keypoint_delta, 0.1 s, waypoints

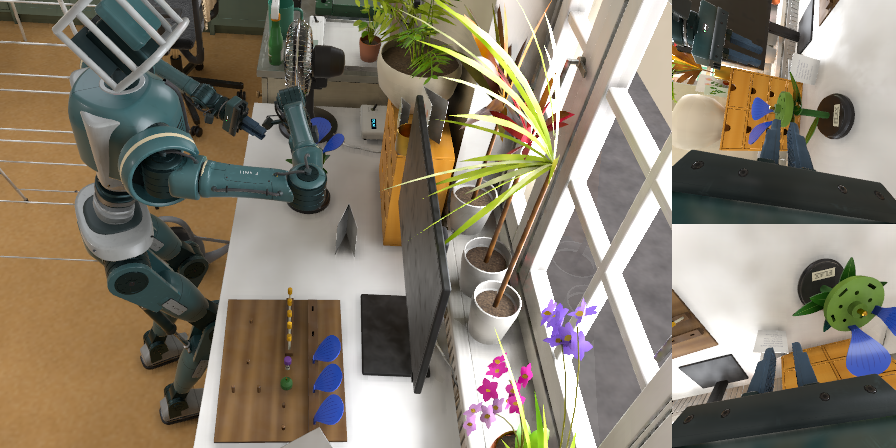R -14 1123 1332, 23 97 -1, 5 0 100, 24. L -158 1165 1511, 84 24 -48, -21 97 12, 11. Base. Camera 2111, 4 71 70, 100 -6 0

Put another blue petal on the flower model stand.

R496522415506499499508499499 L501499500498501500498501500 B500500500
